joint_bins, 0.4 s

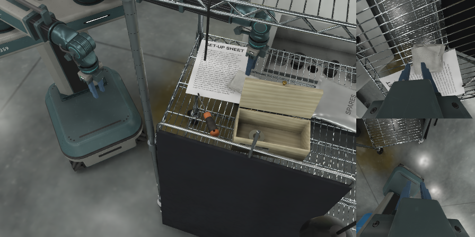R joints -29 18 21 0 -90 0, 432 48 849, -1 0 -100, 50 -87 -1, 24. L joints 39 146 148 0 -90 -8, 591 607 848, 0 0 -100, 51 -86 0, 29. Torso joints 598. Camera 1213 4 1812, -48 22 -85, 44 90 -1

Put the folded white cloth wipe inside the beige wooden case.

128 128 128 128 128 128 78 128 128 128 128 128 127 91 124
